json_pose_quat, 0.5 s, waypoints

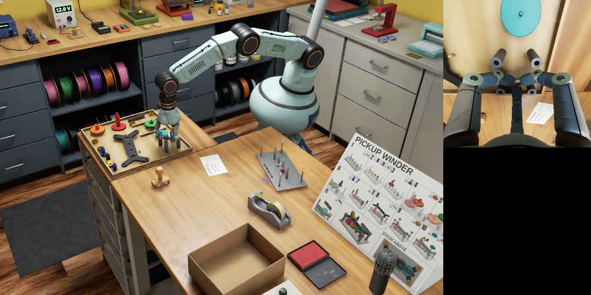R -364 -595 846, 0 0 -100, 84 54 0, 11, tips 0 -13 132, 12 7 132, -12 7 132. Base. Camera 546 -1802 1824, -40 72 -56, 87 49 1
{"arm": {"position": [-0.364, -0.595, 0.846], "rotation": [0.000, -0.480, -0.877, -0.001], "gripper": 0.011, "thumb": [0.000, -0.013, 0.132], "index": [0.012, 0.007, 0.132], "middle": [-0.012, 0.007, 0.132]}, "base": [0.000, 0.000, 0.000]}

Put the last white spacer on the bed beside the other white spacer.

{"arm": {"position": [-0.360, -0.594, 0.873], "gripper": 0.000, "thumb": [0.000, -0.011, 0.131], "index": [0.009, 0.005, 0.130], "middle": [-0.008, 0.005, 0.130]}}
